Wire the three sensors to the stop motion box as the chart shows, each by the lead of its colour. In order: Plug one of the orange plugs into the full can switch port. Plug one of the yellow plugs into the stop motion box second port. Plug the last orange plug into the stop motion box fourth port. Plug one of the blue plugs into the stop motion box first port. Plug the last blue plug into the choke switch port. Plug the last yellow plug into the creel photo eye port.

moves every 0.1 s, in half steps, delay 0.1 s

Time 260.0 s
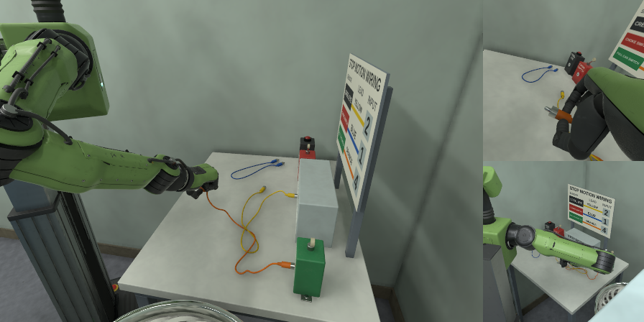C526 R471606413503592539571471563002t518534606i518557608m507544563r490543556e416532325

R514504501519532508500
R516506501519532506500
R518506500519532508500
R518506502519534508500
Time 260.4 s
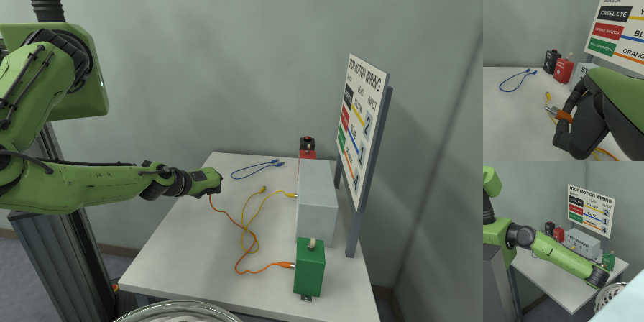C526 R474607414508586551586468540002t518534606i518557608m507544563r490543556e406544327

R518506502517534511500
R520506502517534511500
R522506500515532511500t500506497i502491495r500501500
R522508500515532511500
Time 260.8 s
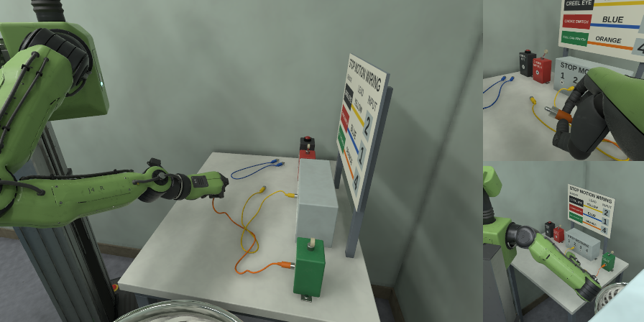C526 R479608415515580559595472514002t518534606i518557608m507544563r490543556e398556332

R520508502515534511500
R520508502513534513500
R518508502513534513500
R520508500511534515500
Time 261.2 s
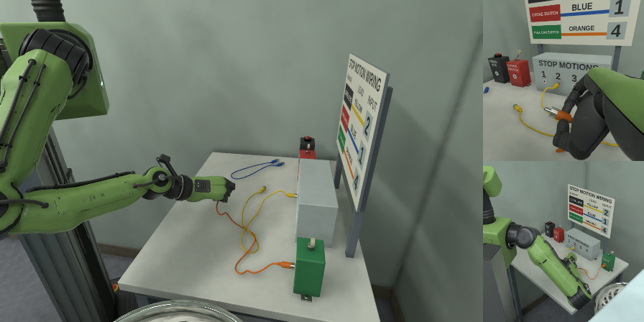C526 R483609415523575562597480488002t518534606i519557608m507544563r490544556e393566340

R520508500509534515500
R520508500509534515500
R520510500509534515500
R522510498508534517500
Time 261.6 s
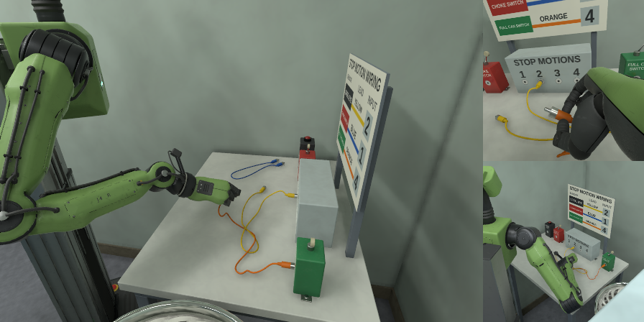C526 R488611415530573561593493463002t518534606i519557608m507544563r490544556e391576350

R522508498506534518500
R522508498504532520500
R522508498504532520500
R522506498502532522500
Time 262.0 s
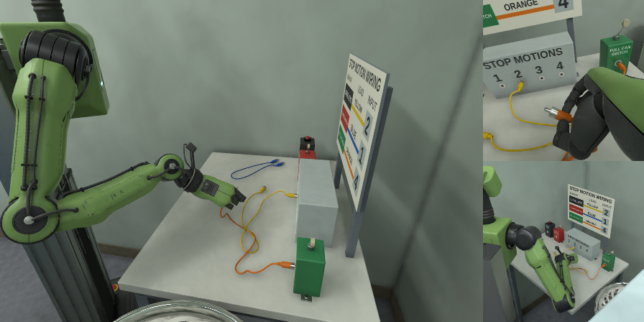C526 R492613414534575557581508442002t517534606i519557608m507544563r490544556e395585361

R524506498502532524500
R524508496502530524500
R524508496500528526500
R522508496500528526500
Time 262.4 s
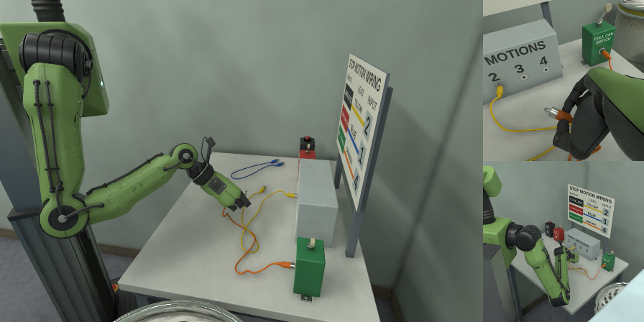C526 R497615413533579551563522426002t517534606i519557608m507544563r490544556e404590372

R522508498500528526500
R524510496499528528500
R526510496499528528500
R528510495500528526500
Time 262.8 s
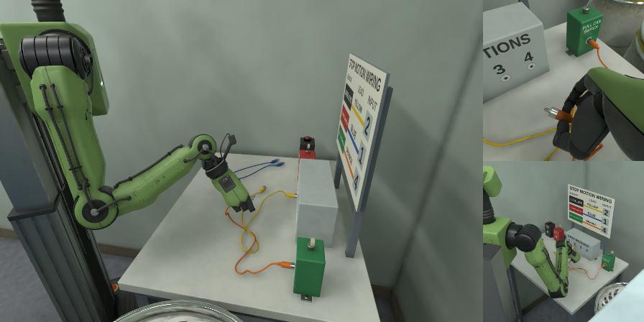C526 R501617412526585545542533415002t517534606i519557608m507544563r490544556e417591382

R528512493500528526500
R527512492500530524500
R529514491502532520500
R533518491501534516500
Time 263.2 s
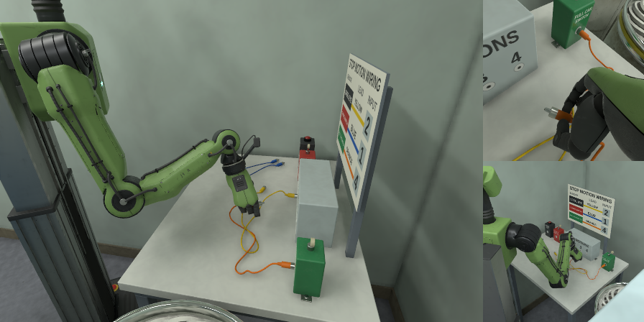C526 R506620411519589541516539409002t517534606i519557608m507544563r490544556e429589390

R535520491501534512500
R535520491503532508500
R531518491502528504500
R525516492502522500500
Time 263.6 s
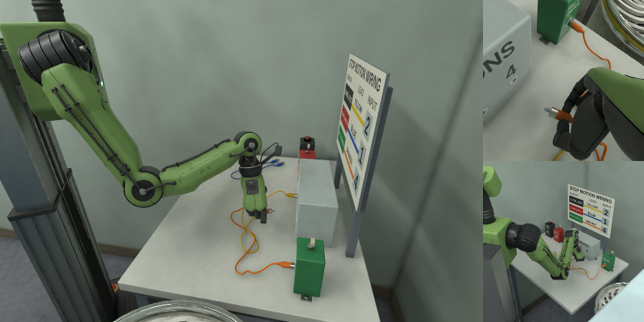C526 R514625410522590538491541409002t517534606i519557608m507544563r490544556e438585394

R517512492502516498500
hold
hold
hold
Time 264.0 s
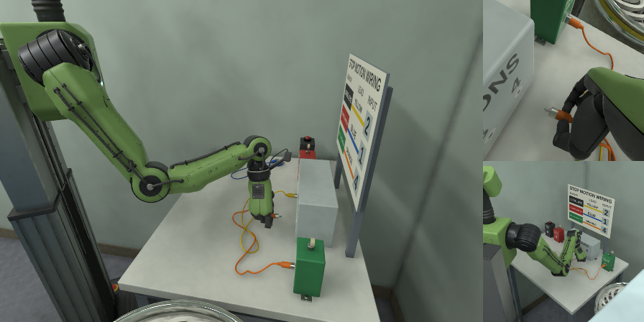C526 R517627409526589537482542411002t517534606i519557608m507544563r490544556e440584395

R504500498500500500500t501507497i502490494m500501500
R512502497500502502500t501508496i502489493
R516502495500504502500
R517502492498506504500t501509496
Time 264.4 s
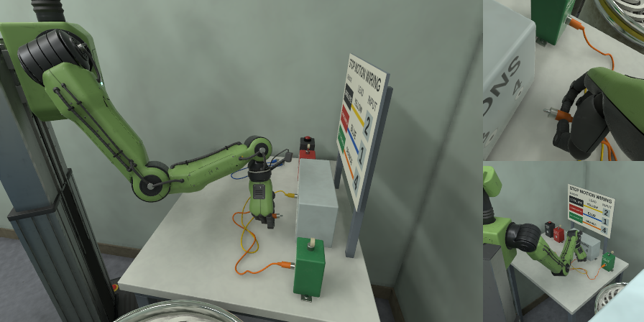C526 R519627408526590537481542411001t517534606i523556608m507545563r490544556e442583395

R517502490498506504500
R519500492500506502500
R518500494500506502500t503509495
R518500494
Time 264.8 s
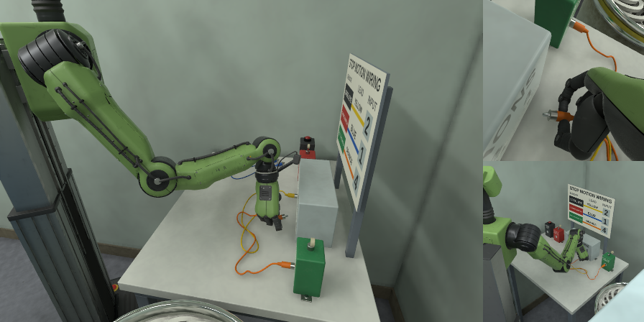C526 R523627406525590535476541412001t516534606i524555607m507545563r490544556e446580397

R514502495
R512500497
Rt504509496i497489494
hold
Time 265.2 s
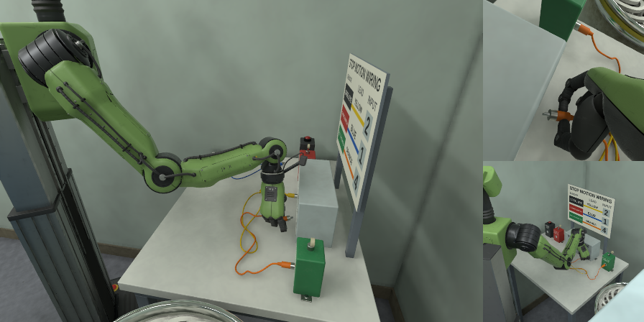C526 R526628406525590535475541412001t516534606i524556607m507545563r490544556e449578397

R500500500
Ri501490494
hold
hold
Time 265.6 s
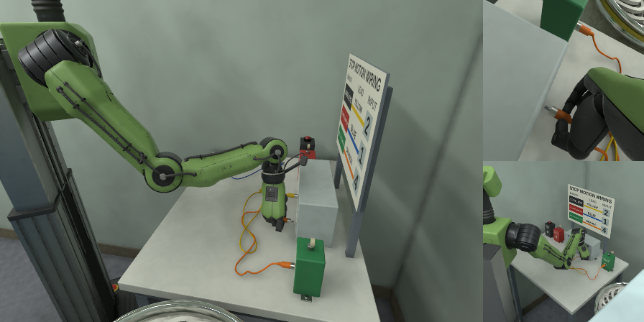C526 R526628405525590535475541412002t519534607i518556608m507545563r490544556e449578397

hold
hold
hold
hold
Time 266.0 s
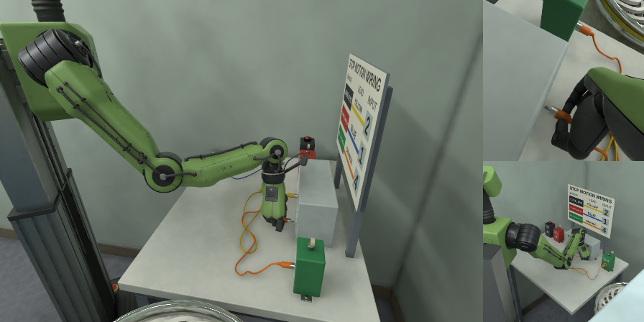C526 R526628405525590535475541412002t519534607i518556608m507545563r490544556e449578397

hold
R502500500500498498500
R502498502500494498500
R502498502500490496500
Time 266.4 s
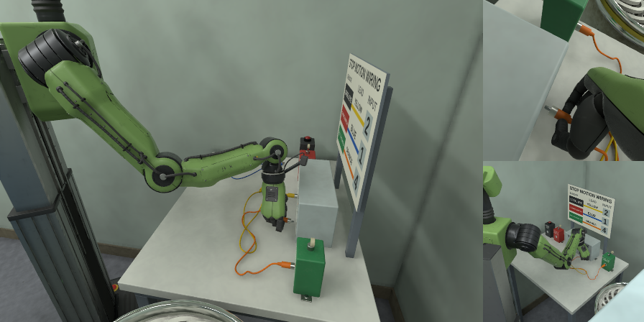C526 R526628405525590535477541412002t519534607i518556608m507545563r490544556e448579397

R502498500500488496500
R500500500500488496500
R502498500500490496500
hold
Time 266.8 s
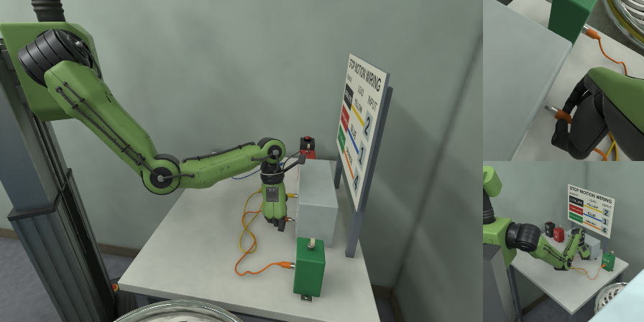C526 R526627406525590537485541410002t519534607i519556608m507545563r490544556e447580396

hold
hold
hold
Rt500510495
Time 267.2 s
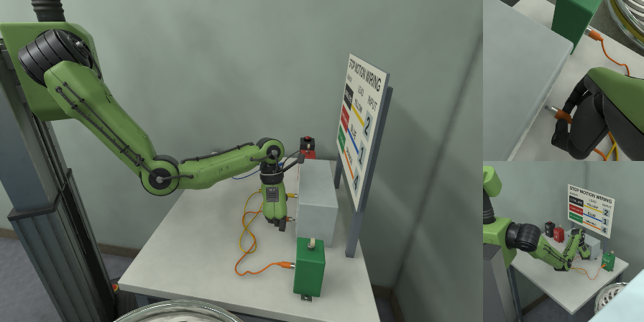C526 R526627406525589537487541410002t519534607i519556608m507545563r490544556e447580396

hold
hold
hold
hold
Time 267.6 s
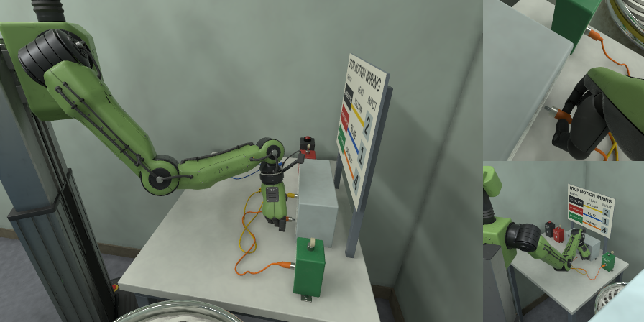C526 R526627406525589537487541410002t518534606i519556608m507545563r490544556e447580396

hold
hold
hold
hold
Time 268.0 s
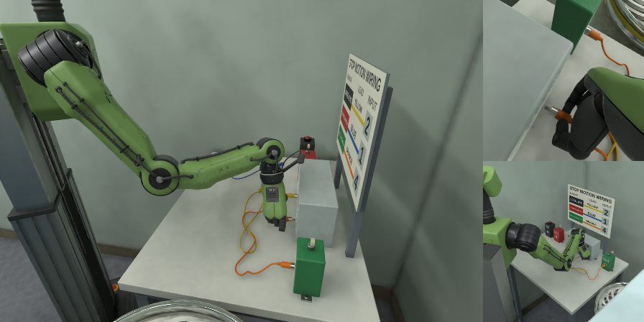C526 R526627406525589537487541410002t518534606i519556608m507545563r490544556e447580396

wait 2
R500500502
R502500502
R504500502
R504500500
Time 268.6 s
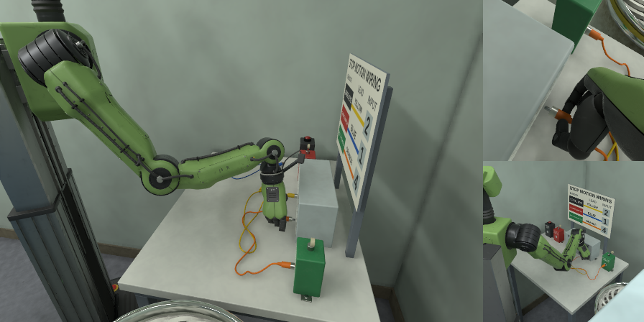C526 R527627406525589537487541410002t518534606i519556608m507545563r490544556e447579396

R504500500
hold
R502498500
R502498498
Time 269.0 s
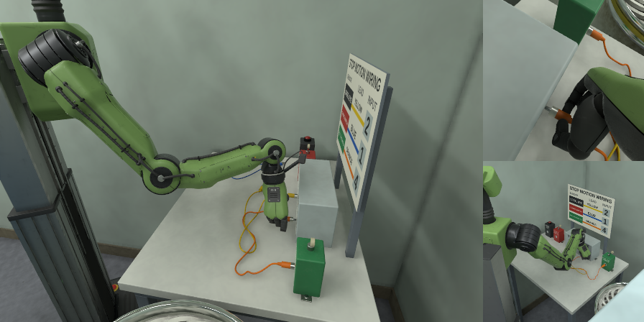C526 R527627406525589538487542410002t518534606i519556608m507545563r490544556e447579396

R504498498
R504500500
R506500499
R506502499
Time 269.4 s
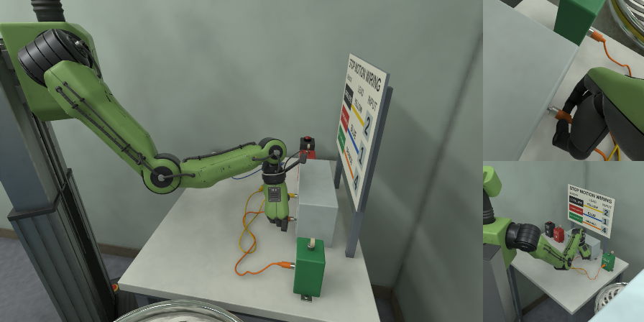C526 R528627405525589538486542410002t518534606i519556608m507545563r490544556e448579396

R506502499
R506500499
R508498499
R500500500
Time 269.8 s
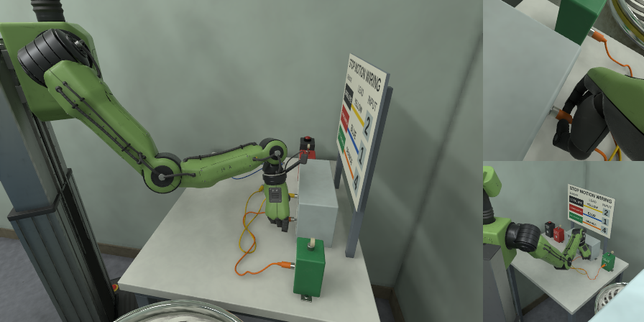C526 R528627405525589538486542410002t518534606i518557608m507545563r490544556e448578396

R500500502
hold
hold
hold
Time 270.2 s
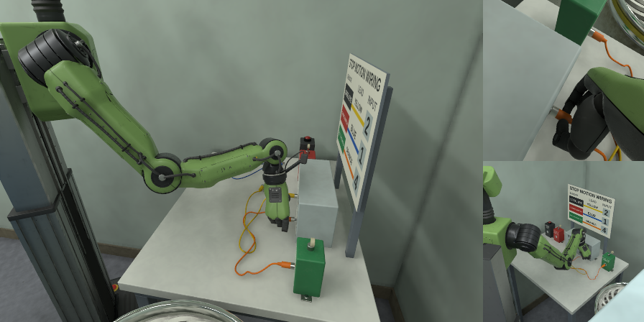C526 R528627405525589538487542410002t518534606i519557608m507545563r490544556e448579396

hold
hold
hold
hold
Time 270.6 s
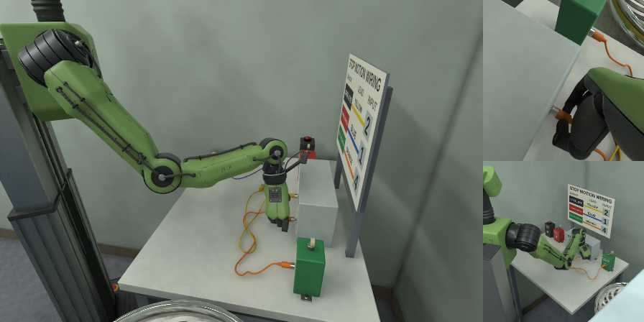C526 R528627405525589538487542410002t518534606i519557608m507545563r490544556e448579396

hold
hold
hold
hold
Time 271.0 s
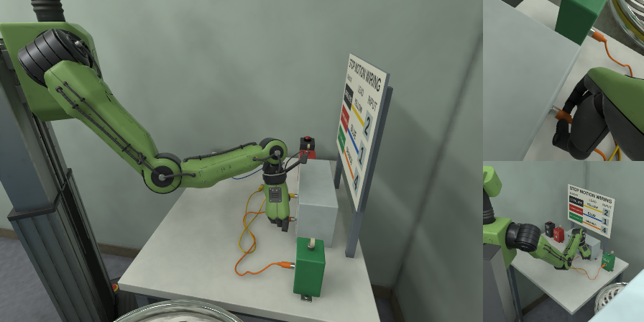C526 R528627405525589538487542410002t518534606i519557608m507545563r490544556e448579396

hold
hold
hold
hold
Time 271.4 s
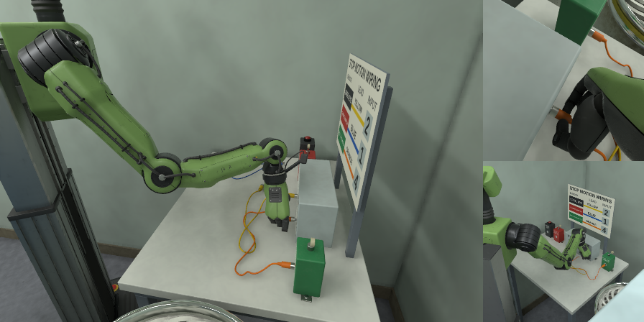C526 R528627405525589538487542410002t518534606i519557608m507545563r490544556e448579396

Rt500509495
hold
hold
R502500502
R504500502
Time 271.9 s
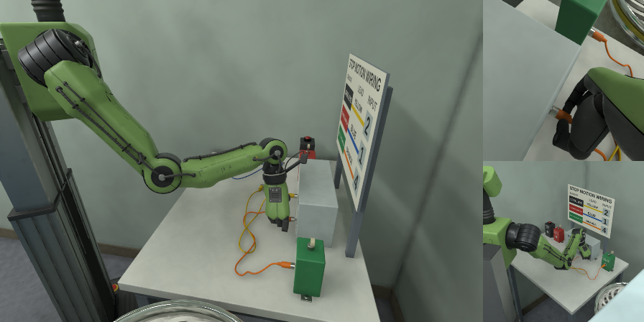C526 R528627405525589538486542410002t518534606i519557608m507545563r490544556e448578396

R504500502500500500500
R506500501
hold
R506498501
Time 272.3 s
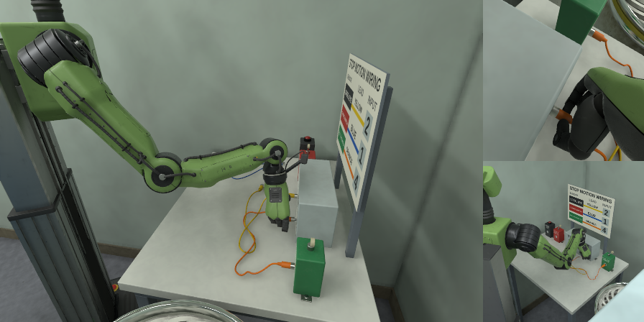C526 R529627406525589538486542410002t517534606i518557608m507545563r490544556e449578396

R508498499
R510498499
R510498499
R512498501
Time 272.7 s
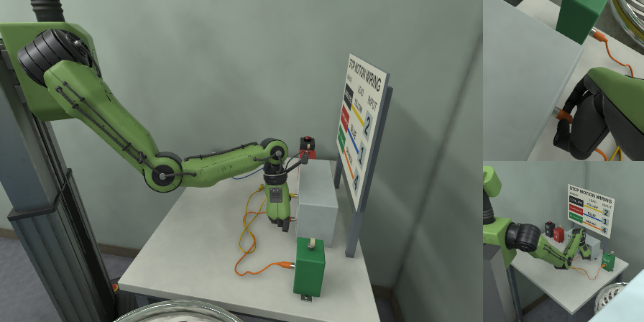C526 R529627405525589538486542410002t517534606i518557608m507545563r490544556e449578397

hold
R512498501
R512496499
R514496499
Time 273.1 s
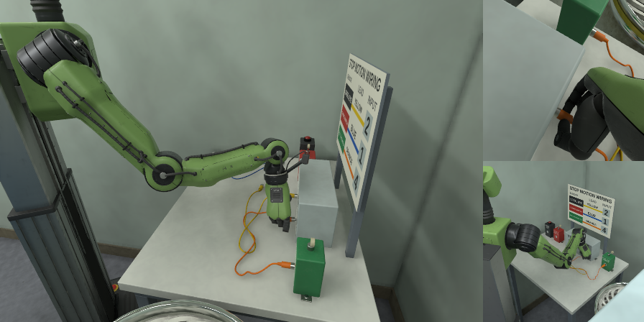C526 R529627405525589538486542410002t516534606i518557608m507545563r490544556e450578397

hold
R514498501
hold
hold
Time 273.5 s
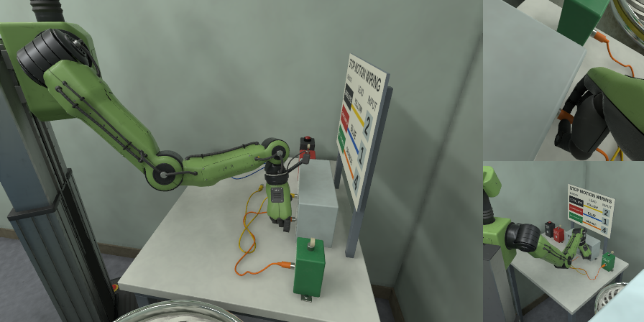C526 R530627405525589538486542410002t516535606i518557608m507545563r490544556e450577397

hold
hold
hold
R510498501
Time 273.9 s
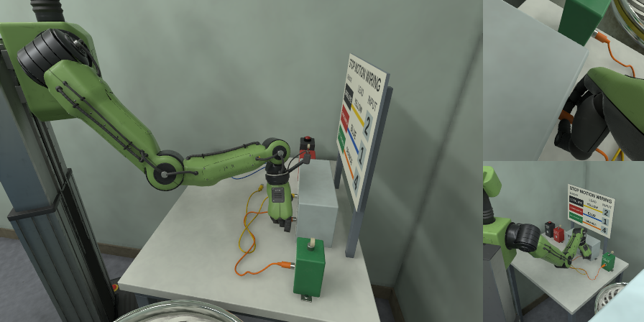C526 R530627405525589538486542410002t516535606i518557608m507545563r490544556e450577397

hold
R512498499
R514498499
hold
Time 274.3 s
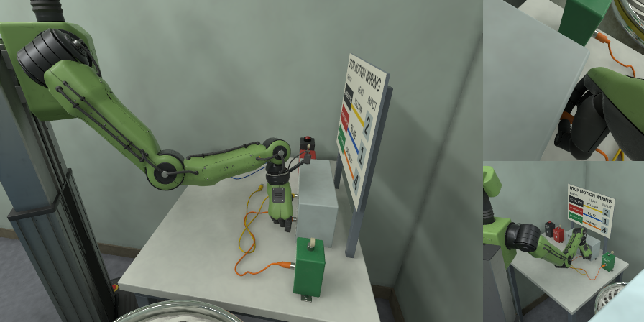C526 R530627405525589538486542410001t516535605i518557608m507545563r490544556e451577397

hold
hold
hold
hold
